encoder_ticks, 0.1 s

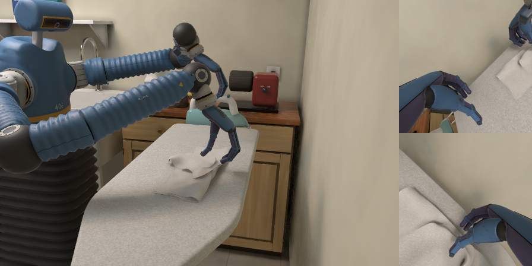R joints 89 47 -65 93 66 -90 42, 836 -307 930, -20 0 -98, 98 -3 -20, 49, tips 15 10 144, 23 74 142, 6 74 142, -11 74 138. L joints 108 27 -78 102 67 -93 71, 755 -14 1051, -2 0 -100, -100 3 2, 50, tips 15 -9 144, 23 -74 142, 6 -74 142, -11 -74 137. Torso joints 231. Camera 1007 -1290 1294, -21 94 -29, 98 22 2
3063,2583,1310,3106,2799,1027,2528,49,15,10,144,23,74,142,6,74,142,-11,74,138,3279,2354,1157,3204,2812,995,2850,50,15,-9,144,23,-74,142,6,-74,142,-11,-74,137,231

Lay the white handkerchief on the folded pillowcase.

3081,2582,1323,3108,2803,1012,2526,49,15,9,144,23,73,143,6,73,142,-11,74,138,3279,2354,1157,3204,2812,994,2850,50,15,-8,144,23,-73,142,6,-74,142,-11,-74,137,231
